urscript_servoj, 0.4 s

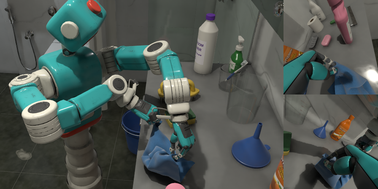R joints 107 16 -88 113 -125 66 -86, 335 104 111, 5 37 -93, 93 32 18, 0, tips 11 28 80, 11 38 81, 4 30 41, -6 28 37, -14 28 34. L joints 119 18 -108 60 107 -63 47, 473 41 125, -18 -26 -95, -98 0 18, 0, tips 8 -26 81, 11 -36 82, 4 -30 42, -6 -28 37, -14 -28 34. Torso joints 324. Camera 789 -336 654, -62 53 -58, 65 76 1
servoj([1.8658, 0.2757, -1.5405, 1.9783, -2.1769, 1.1546, -1.5075]) # right
rq_move(255) # right
set_thumb([0.011, 0.028, 0.080]) # right
set_index([0.011, 0.038, 0.081]) # right
set_middle([0.004, 0.030, 0.041]) # right
set_ring([-0.006, 0.028, 0.037]) # right
set_little([-0.014, 0.028, 0.034]) # right
servoj([2.0745, 0.3137, -1.8933, 1.0421, 1.8643, -1.1000, 0.8131]) # left
rq_move(255) # left
set_thumb([0.008, -0.026, 0.081]) # left
set_index([0.011, -0.036, 0.082]) # left
set_middle([0.004, -0.030, 0.042]) # left
set_ring([-0.006, -0.028, 0.037]) # left
set_little([-0.014, -0.028, 0.034]) # left
set_torso([0.324])

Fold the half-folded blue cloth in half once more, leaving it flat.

servoj([1.7962, 0.1964, -1.5728, 1.7425, -2.2825, 1.0477, -1.5330]) # right
set_thumb([0.012, 0.037, 0.076]) # right
set_index([0.012, 0.029, 0.077]) # right
servoj([2.0748, 0.3140, -1.8933, 1.0430, 1.8643, -1.0999, 0.8135]) # left
set_thumb([0.012, -0.039, 0.076]) # left
set_index([0.012, -0.026, 0.077]) # left
